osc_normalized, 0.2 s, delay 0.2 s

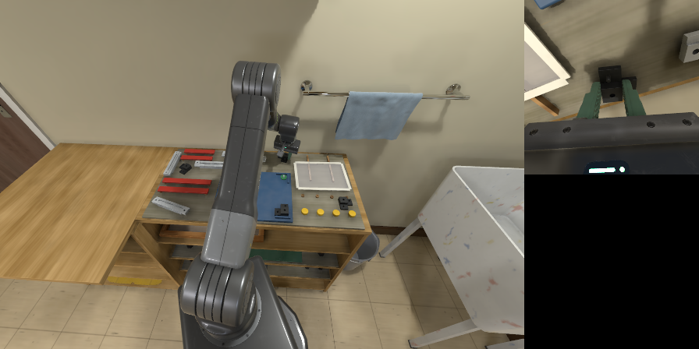R 586 -422 814, 27 -13 -95, 64 76 7, 29. Base. Camera -93 -32 1486, 65 -26 -72, -37 -93 0

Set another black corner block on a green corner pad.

[0.000, -0.004, 0.079, 0.000, 0.000, 0.000, 0.64, 0.000, 0.000, 0.000]
